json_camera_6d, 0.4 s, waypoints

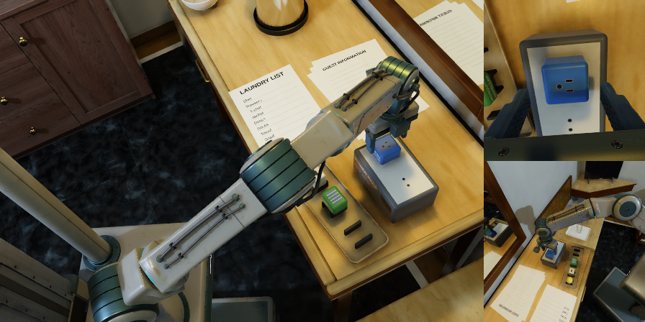R 338 -49 1135, 17 50 85, 90 -43 7, 75. Camera 1152, -17 -50 -85
{"arm": {"position": [0.338, -0.049, 1.135], "rotation": [-0.399, -0.751, 0.525, 0.900, -0.430, 0.069], "gripper": 0.075}}

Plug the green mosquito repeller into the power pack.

{"arm": {"position": [0.275, -0.004, 1.122], "rotation": [-0.447, -0.726, 0.523, 0.878, -0.468, 0.100], "gripper": 0.072}}
